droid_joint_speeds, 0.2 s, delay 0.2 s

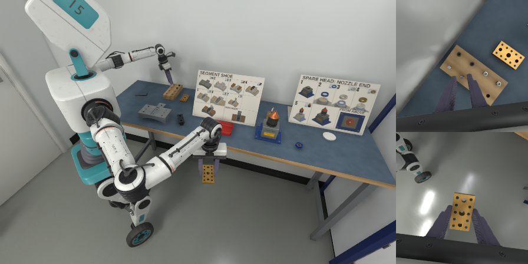R joints 117 98 -111 105 88 -97 -44, 327 -536 100, 0 0 -100, 77 -64 0, 50. L joints 82 34 -72 53 75 -85 7, 658 318 88, 20 -4 -98, -18 -98 0, 27. Torso joints 376. Base. Camera -8 -899 779, 45 59 -67, 79 -61 0

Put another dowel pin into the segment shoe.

[0.00, 0.00, 0.00, 0.00, 0.00, 0.00, 0.00, 0.69, -0.06, 0.00, 0.00, 0.00, -0.02, 0.06, 0.00, 0.79, 0.000, 0.000, 0.000, 0.00]
